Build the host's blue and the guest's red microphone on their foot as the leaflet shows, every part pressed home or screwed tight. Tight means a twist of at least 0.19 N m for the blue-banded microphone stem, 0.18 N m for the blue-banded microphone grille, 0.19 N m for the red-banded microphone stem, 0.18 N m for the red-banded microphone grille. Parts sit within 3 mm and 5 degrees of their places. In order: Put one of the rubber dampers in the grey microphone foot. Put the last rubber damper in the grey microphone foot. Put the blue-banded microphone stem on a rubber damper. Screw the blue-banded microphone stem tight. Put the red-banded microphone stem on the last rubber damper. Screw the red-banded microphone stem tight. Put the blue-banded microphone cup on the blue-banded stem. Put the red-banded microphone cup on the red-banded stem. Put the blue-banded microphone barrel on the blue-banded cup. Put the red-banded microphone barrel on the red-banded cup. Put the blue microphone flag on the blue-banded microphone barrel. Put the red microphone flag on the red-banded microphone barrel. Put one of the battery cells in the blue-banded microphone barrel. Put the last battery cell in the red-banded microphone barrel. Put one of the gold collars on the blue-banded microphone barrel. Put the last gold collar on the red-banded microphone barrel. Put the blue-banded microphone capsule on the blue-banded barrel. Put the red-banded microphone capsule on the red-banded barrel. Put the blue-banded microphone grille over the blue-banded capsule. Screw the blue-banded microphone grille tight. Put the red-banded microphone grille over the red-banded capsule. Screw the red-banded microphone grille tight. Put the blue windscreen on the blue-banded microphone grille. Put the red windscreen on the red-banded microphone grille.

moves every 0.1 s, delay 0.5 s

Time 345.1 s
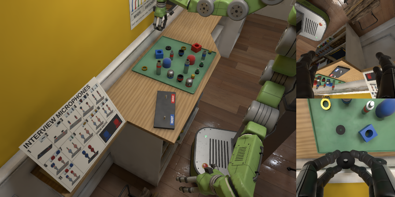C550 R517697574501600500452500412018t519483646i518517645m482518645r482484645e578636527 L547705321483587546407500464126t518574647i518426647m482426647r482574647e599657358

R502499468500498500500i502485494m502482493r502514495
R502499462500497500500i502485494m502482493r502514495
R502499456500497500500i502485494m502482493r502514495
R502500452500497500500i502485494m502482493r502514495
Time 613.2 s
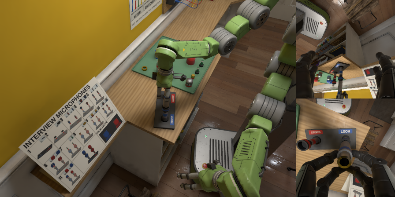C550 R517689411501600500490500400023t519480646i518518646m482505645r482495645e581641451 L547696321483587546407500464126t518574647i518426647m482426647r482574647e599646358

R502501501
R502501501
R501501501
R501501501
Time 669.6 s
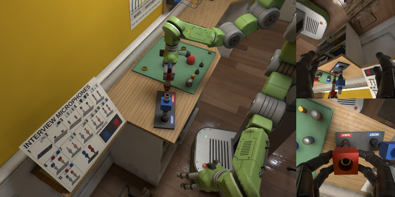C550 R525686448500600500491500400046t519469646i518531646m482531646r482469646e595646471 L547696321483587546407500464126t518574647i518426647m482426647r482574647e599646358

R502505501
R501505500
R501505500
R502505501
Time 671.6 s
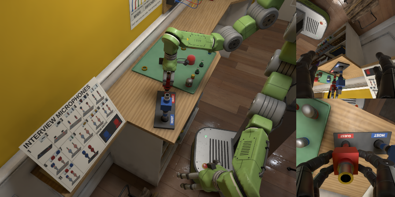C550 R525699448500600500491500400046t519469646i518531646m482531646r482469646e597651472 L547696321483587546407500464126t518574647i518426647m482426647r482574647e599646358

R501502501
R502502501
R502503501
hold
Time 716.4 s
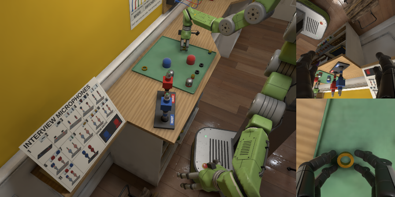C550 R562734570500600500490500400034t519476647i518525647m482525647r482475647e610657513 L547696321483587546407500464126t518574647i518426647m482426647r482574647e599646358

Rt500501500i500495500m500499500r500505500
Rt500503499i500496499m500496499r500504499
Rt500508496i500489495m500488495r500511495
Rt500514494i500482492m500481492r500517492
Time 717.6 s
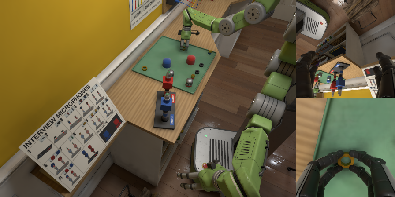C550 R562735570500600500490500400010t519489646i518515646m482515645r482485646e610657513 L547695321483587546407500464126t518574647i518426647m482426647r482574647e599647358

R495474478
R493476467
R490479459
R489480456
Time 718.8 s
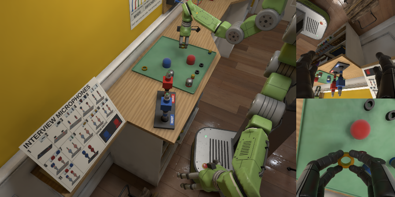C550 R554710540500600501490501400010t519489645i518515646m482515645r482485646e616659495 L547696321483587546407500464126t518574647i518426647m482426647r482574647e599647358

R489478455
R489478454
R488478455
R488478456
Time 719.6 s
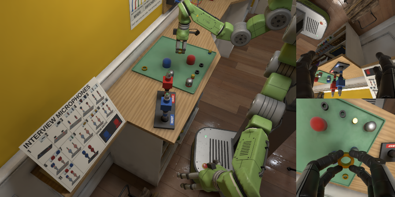C550 R544691501500600501490501400010t519489645i518515646m482514645r482485645e614653487 L547696321483587546407500464126t518574647i518426647m482426647r482574647e599647358

R490485453
R490489452
R489493452
R488496451
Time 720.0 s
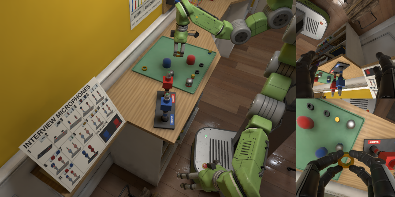C550 R538682481500600501490501400010t519489645i518515645m482514645r482485645e609647482 L547696321483587546407500464126t518574647i518426647m482426647r482574647e599647358

R489499451
R489499452
R489499452
R489499452
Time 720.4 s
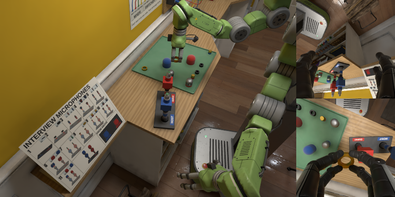C550 R533676460500600501490501400010t519489645i518515645m482514645r482485645e602642475 L547696321483587546407500464126t518574647i518426647m482426647r482574647e599647358

R489499453
R490499455
R491500460
R493504468
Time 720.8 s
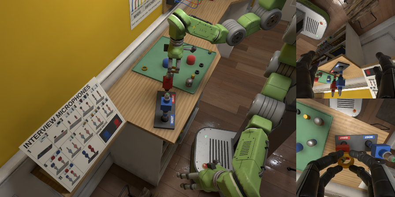C550 R528676439501600501490501400010t519489645i518515645m482514645r482485645e593641465 L547696321483587546407500464126t518574647i518426647m482426647r482574647e599647358

R496509479
R498513491
R500513499
R502509502
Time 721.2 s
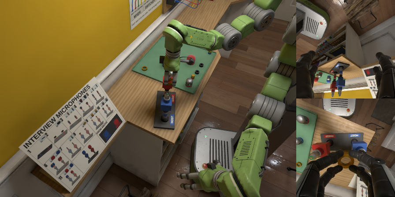C550 R523676418501600501490501400010t519489645i518515645m482514645r482485645e585639454 L547696321483587546407500464126t518574647i518426647m482426647r482574647e599647358

R502504502t498508497i501482492m501484493r501518492
Ri501482492m501484493r501518492
Ri501483492m501484493r501518492
Ri501483492m501484493r501518492
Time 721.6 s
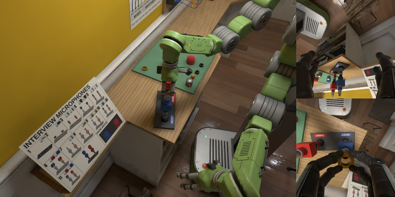C550 R521680410501600501490501400009t519489645i518515645m482514645r482485645e583640451 L547696321483587546407500464126t518574647i518426647m482426647r482574647e599647358

Ri501483492m501484493r501518492
Ri501483493m501484494r501518492
Ri501483493m501484494r501518492
R502498502i501483493m501484494r501518492
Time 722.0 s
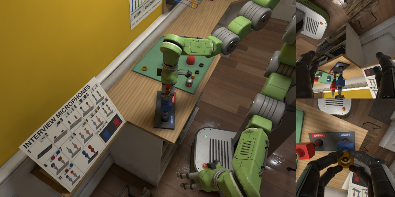C550 R521682410500600500490500400010t519489645i518514645m482514645r482485646e584641451 L547696321483587546407500464126t518574647i518426647m482426647r482574647e599647358

Ri501483492m501484493r501518492
Ri501483493m501484493r501518492
Ri501483493m501484493r501518492
Ri501483493m501484493r501518492
Ri501483493m501484493r501518492
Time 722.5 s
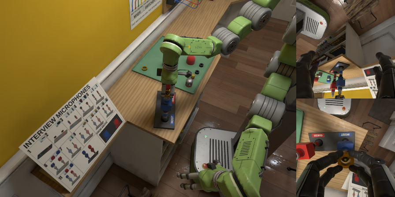C550 R521682410500600500490500400010t519489646i518514645m482514646r482485646e584641451 L547696321483587546407500464126t518574647i518426647m482426647r482574647e599647358

R501500502i501483493m501484493r501518492
R501502502i501483493m501484493r501518492
Ri501483493m501484493r501518492
R502501501i501483493m501484493r501518492
R501501501i501483493m501484493r501518492
R501502501i501483493m501484493r501518492
Ri501483493m501484493r501518492
R502501501i501483493m501484493r501518492
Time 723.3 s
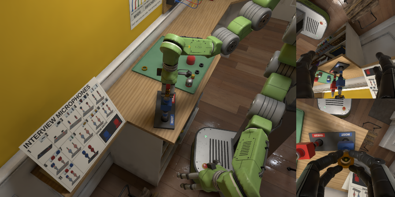C550 R521683411500600500490500400010t519488646i518514645m482514646r482485646e584641451 L547696321483587546407500464126t518574647i518426647m482426647r482574647e599647358

Ri501483492m501484493r501518492
R502501501i501483493m501484493r501518492
Ri501483493m501484493r501518492
R502502501i501483493m501484493r501519492
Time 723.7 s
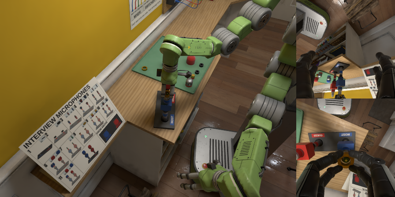C550 R521684411500600500490500400010t519488646i518514645m482514646r482485646e584641451 L547696321483587546407500464126t518574647i518426647m482426647r482574647e599647358

R502503501i501483493m501484493r501519492
R501499501i501483492m501484493r501519491
Ri501483492m502484493r501519491
Ri501483492m502484493r501519491
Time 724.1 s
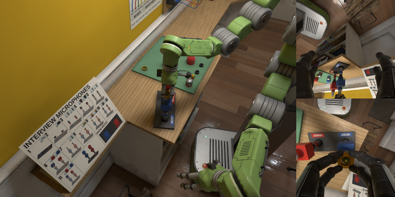C550 R521684411500600500490500400010t519488646i518514645m482514645r482485646e584642452 L547696321483587546407500464126t518574647i518426647m482426647r482574647e599647358

Ri502483493m502484494r502519492
Ri502483493m502484493r502519491
Ri502483493m502484493r502519491
R502499501i502483493m502484493r502519492
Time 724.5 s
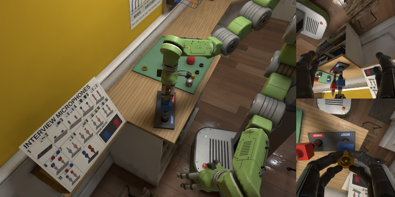C550 R521684411500600500490500400010t519488646i518514645m482514645r482485646e584642451 L547696321483587546407500464126t518574647i518426647m482426647r482574647e599647358

Ri502483492m502484493r502519491
R502499501i502483492m502484493r502519491
R503499501i502483492m502484493r502519491
Ri502483493m502484493r502519492
Ri502483493m502484493r502519492
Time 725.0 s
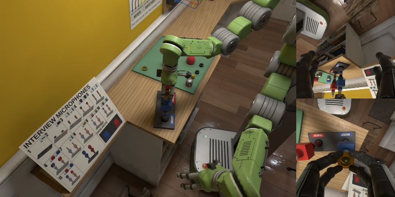C550 R521684411500600500490500400010t519488646i518514645m482514645r482485646e584642451 L547696321483587546407500464126t518574647i518426647m482426647r482574647e599647358

R501500501i502483493m502484493r502519492
R501501500i502483492m502484493r502519491
Ri502483492m502484493r502519491
R502501501i502483492m502484493r502519491
R502502501i502483493m502484493r502519492
R501502501i502483493m502484493r502519492
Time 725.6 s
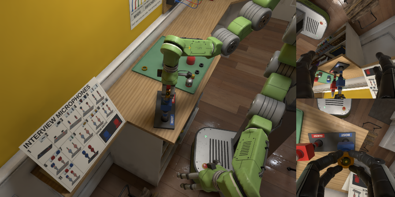C550 R521684411500600500490500400010t519488646i518514645m482514645r482485646e584642452 L547696321483587546407500464126t518574647i518426647m482426647r482574647e599647358

R501502501i502483493m502484493r502519491
R501503501i502483493m502484493r502519491
R501503501i502483492m502484493r502519491
R502503501i502483492m502484493r502519491
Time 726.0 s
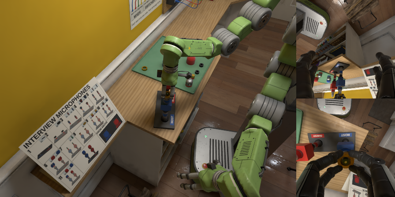C550 R521685411500600500490500400010t519488646i518514645m482514645r482485646e584642452 L547696321483587546407500464126t518574647i518426647m482426647r482574647e599647358

R502503501i502483492m502484493r502519491
R502503501i502483493m502484493r502519491
R501502501i502483493m502484493r502519491
R501502501i502483493m502484493r502519491
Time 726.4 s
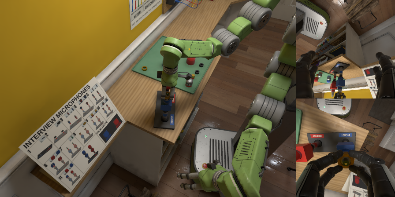C550 R521686410500600500490500400010t519488646i518514645m482514645r482485645e584643452 L547696321483587546407500464126t518574647i518426647m482426647r482574647e599647358

Ri502483493m502484493r502519491
R502501501i502483493m502484493r502519491
Ri502483493m502484493r502519491
Ri502483493m502484493r502519491
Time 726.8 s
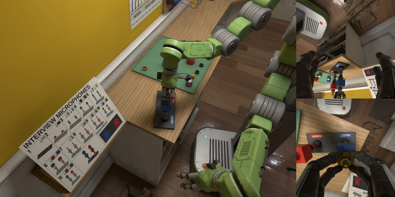C550 R521688411500600500490500400010t519488646i518514645m482514645r482485645e585643452 L547696321483587546407500464126t518574647i518426647m482426647r482574647e599647358

R501501501i502483493m502484493r502519491
Ri502483493m502484493r502519491
Ri502483492m502484493r502519491
R501499501i502483492m502484493r502519491
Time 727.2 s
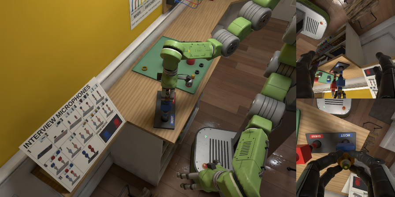C550 R521689410500600500490500400010t519488646i518514645m482514645r482485645e585644452 L547696321483587546407500464126t518574647i518426647m482426647r482574647e599647358

Ri502483492m502484493r502519491
Ri502483493m502484493r502519491
Ri502483493m502484493r502519491
Ri502483493m502484493r502519491
Ri502483493m502484493r502519491
R502500501i502483493m502484493r502519491
R502501501i502483493m502484493r502519491
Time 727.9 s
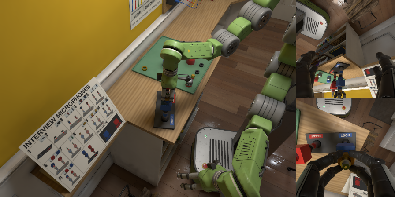C550 R521689410500600500490500400010t519488646i518514645m482514645r482485645e585643452 L547696321483587546407500464126t518574647i518426647m482426647r482574647e599647358

R502502501i502483493m502484493r502519491
R502503501i502483493m502484493r502519491
Ri502483493m502484493r502519491
R502503501i502483492m502484493r502519491
Ri502483492m502484493r502519491
Ri502483493m502484494r502519492
Ri502484493m502485493r502519491
Ri502484493m502485493r502519491
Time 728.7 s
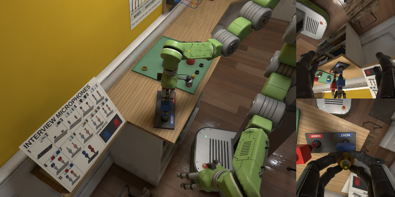C550 R521689410500600500490500400010t519488646i518514645m482514645r482485645e585644452 L547696321483587546407500464126t518574647i518426647m482426647r482574647e599647358

Ri502484493m502485493r502519491
Ri502484493m502484494r502519492
Ri502484493m502484494r502519492
R501499501500500500500i502484493m502484494r502519492
Ri502484493m502484494r502519492
Ri502484493m502484493r502519491
Ri502484493m502484493r502519491
Ri502484493m502484493r502519491
Ri502484493m502484493r502519491
R501499501i502484493m502484493r502519491
Ri502484493m502484493r502519491
Ri502484493m502484493r502519491
Rt499505498i501490496m501490496r501512495
Rt500501500i500498500m500498500r500502500
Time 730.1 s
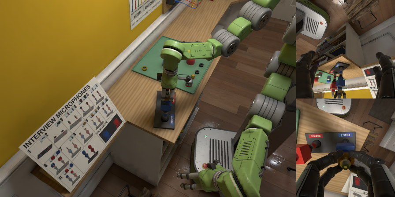C550 R521689410500600500490500400010t519488646i518514645m482514645r482485645e585644452 L547696321483587546407500464126t518574647i518426647m482426647r482574647e599647358

Rt500499500i500501500m500501500r500499500
Rt500499500i500501500m500502500r500499500
Rt500498500i500502500m500502500r500499500
Rt500498500m500502500r500498500
Rt499490500i500508500m500508500r500492500
Rt499486500i500512500m500513500r500487500
Rt499489500m500510500r500490500
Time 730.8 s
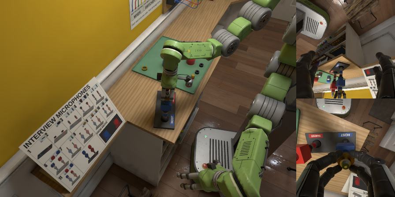C550 R521689410500600500490500400013t519487646i518516646m482515646r482483646e585644452 L547696321483587546407500464126t518574647i518426647m482426647r482574647e599647358

Rt500495500i500504500m500504500r500496500
Rr500501500
Ri500499501m500499501
hold
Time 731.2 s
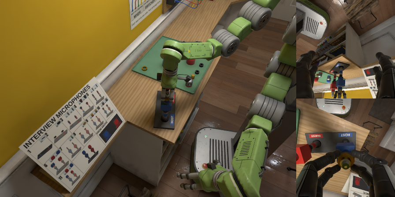C550 R521689410500600500490500400029t519477646i518523646m482523646r482476646e585644452 L547696321483587546407500464126t518574647i518426647m482426647r482574647e599647358

Rt500501500
Rr500500501
R502498501
R502497501
R502493501
R502485502
R502476502500500499500
R502470503
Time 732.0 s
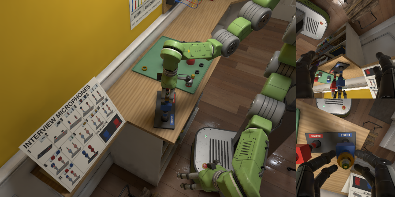C550 R521689410500600500490500400038t519473646i518527647m482527647r482473646e585644452 L547696321483587546407500464126t518574647i518426647m482426647r482574647e599647358

R499471511
R493481528
R488492543
R487498549
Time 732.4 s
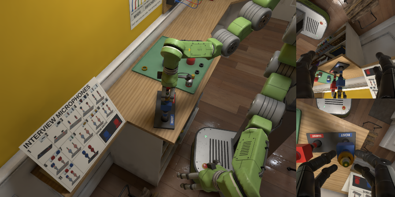C550 R522684411500600500490500400038t519473646i518527647m482527647r482473647e584642452 L547696321483587546407500464126t518574647i518426647m482426647r482574647e599647358

R487501550
R487502550
R487503549
R486504549
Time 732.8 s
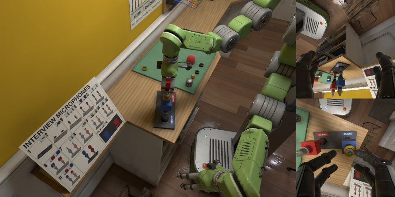C550 R519675418500600500490500400038t519473646i518527647m482527647r482473647e582638456 L547696321483587546407500464126t518574647i518426647m482426647r482574647e599647358

R487507549
R487509549
R488510549
R488511549
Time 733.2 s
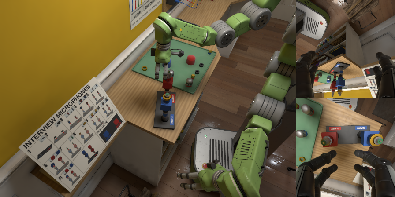C550 R513675440501600499490499400038t519473646i518527647m482527647r482473647e581639466 L547696321483587546407500464126t518574647i518426647m482426647r482574647e599647358

R488512549
R488513548
R488515547
R488515547
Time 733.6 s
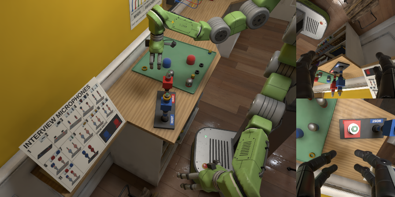C550 R506679461501600500490500400038t519473646i518527647m482527647r482473647e578640475 L547696321483587546407500464126t518574647i518426647m482426647r482574647e599647358

R489514547
R489514547
R490514545
R491513540
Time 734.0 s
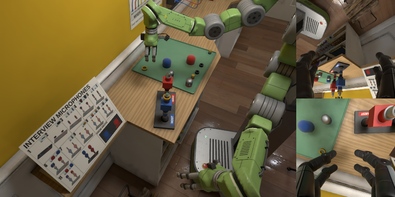C550 R501685481501600500491500400038t519473646i518527647m482527647r482473647e574640484 L547696321483587546407500464126t518574647i518426647m482426647r482574647e599647358

R493514532
R496516520
R498516510
R500513504
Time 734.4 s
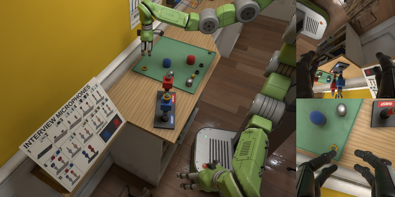C550 R495691501502600500490500400038t519473646i518527647m482527647r482473647e570637493 L547696321483587546407500464126t518574647i518426647m482426647r482574647e599647358

R501508501
Re501494499
hold
hold
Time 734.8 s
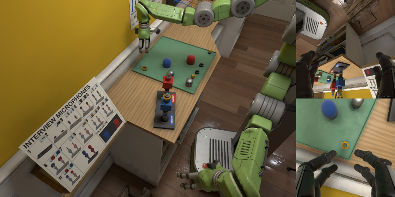C550 R492698513501600500490500400038t519473646i518527647m482527647r482473647e567633498 L547696321483587546407500464126t518574647i518426647m482426647r482574647e599647358

hold
R501500500 L501500501
R502505500e499502500 L501505501e499506499
R502512500e500508500 L501511501e499513500
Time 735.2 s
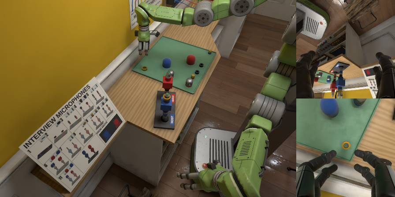C550 R492702514501600500490500400038t519473646i518527647m482527647r482473647e567633498 L547696321483587546407500464126t518574647i518426647m482426647r482574647e599647358

R502519501e499513500 L501518500e499518500
R501520501e499515500 L501520500e499519500
R501518501e499516500 L501519501e500519500
R501517500e499516500 L501517501e500519500
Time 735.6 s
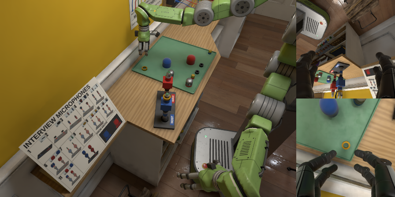C550 R492703513501600500490500400038t519473646i518527647m482527647r482473647e567633498 L547697321483587546407501464126t518574647i518426647m482426647r482574647e599648358

R501516500e499516500 L502516501e500518500
R502516500e500517500 L502515500e499517500
R502516501e500516500 L501516500e499518500
R502517501e499516500 L501516501e499518500
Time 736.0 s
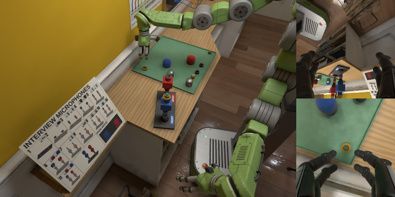C550 R492711513501600500490500400038t519473646i518527647m482527647r482473647e566640498 L547705321483587546407501464126t518574647i518426647m482426647r482574647e599656358

R501517501e499516500 L501517501e499518500
R501517501e499517500 L501517501e499518500
R501517500e499517500 L501517501e499518500
R501516500e500517500 L501517501e499518500
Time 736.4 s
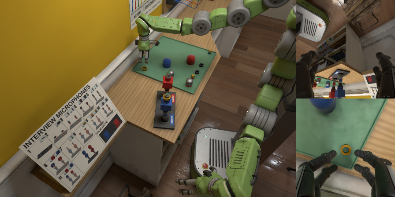C550 R492719513501600500490500400038t519473646i518527647m482527647r482473647e566648498 L547713321483587546407500464126t518574647i518426647m482426647r482574647e599663358

R502516501e500517500 L501516500e499518500
R502512501e500516500 L501511500e499515499
R501506501e500510500 L501505501e500509500
R501501500
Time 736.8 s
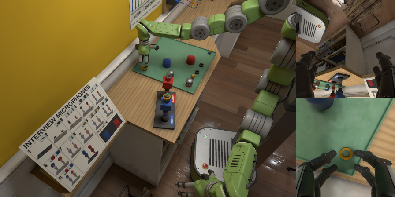C550 R492727513501600500490500400038t519473646i518527647m482527647r482473647e566656498 L547721321483587546407501464126t518574647i518426647m482426647r482574647e599671358

hold
hold
hold
hold
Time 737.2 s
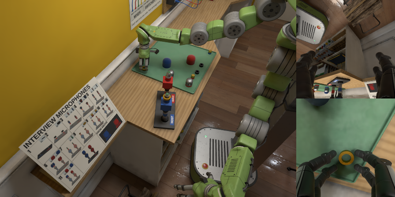C550 R492732513501600500490500400038t519473646i518527647m482527647r482473647e567663498 L547726321483587546407500464126t518574647i518426647m482426647r482574647e599677358

R502501501
R502502500
R502503500
R502503500
R502502500
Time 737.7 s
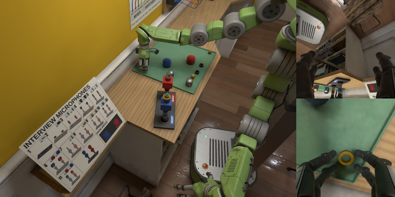C550 R492732513501600500490500400038t519473646i518527647m482527647r482473647e566662498 L547726321483587546407500464126t518574647i518426647m482426647r482574647e599677358

R502502500
hold
R501501501
R501501501
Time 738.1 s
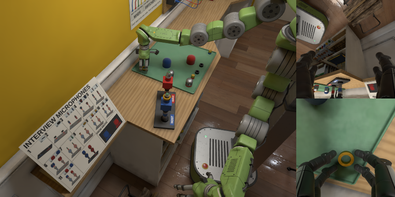C550 R492733513501600500490500400038t519473646i518527647m482527647r482473647e567663498 L547726321483587546407500464126t518574647i518426647m482426647r482574647e599677358

hold
hold
R502500500
hold
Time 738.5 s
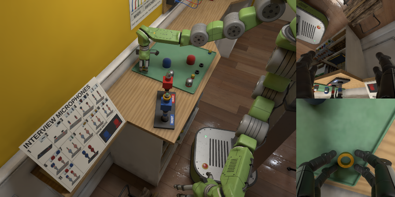C550 R492734513501600500490500400038t519473646i518527647m482527647r482473647e566663498 L547726321483587546407500464126t518574647i518426647m482426647r482574647e599677358

R501501500
hold
R502499501
Rr500500499
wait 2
